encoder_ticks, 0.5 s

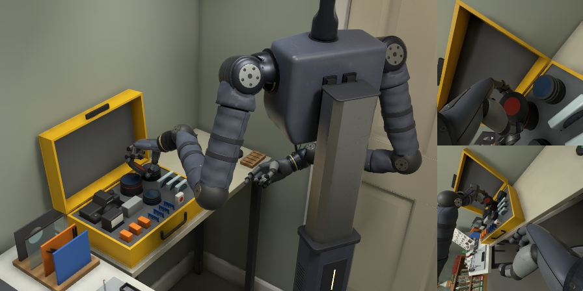R joints -24 12 -35 105 69 -48 22, 174 112 159, -51 85 -9, 78 42 -47, 35, tips 15 12 124, 15 81 125, 7 44 74, -10 41 66, -21 39 59. L joints -23 21 5 118 -26 -66 37, 377 445 159, 0 44 -90, -86 -46 -23, 69, tips 15 -4 125, 24 -89 125, 6 -88 125, -10 -42 56, -22 -42 51. Torso joints 880. Base. Camera -1263 836 1290, 78 -32 -53, -37 -93 3
1770,2189,1654,3238,2832,1506,2297,35,15,12,124,15,81,125,7,44,74,-10,41,66,-21,39,59,1787,2288,2106,3386,1753,1301,2467,69,15,-4,125,24,-89,125,6,-88,125,-10,-42,56,-22,-42,51,880,0,0,2048

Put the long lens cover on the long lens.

1770,2189,1654,3238,2831,1507,2297,35,15,12,124,15,81,125,7,44,74,-10,41,65,-21,39,59,1726,2384,2242,3384,2134,1383,2453,54,16,-27,124,23,-76,125,6,-78,124,-10,-42,56,-22,-42,51,880,0,0,2048
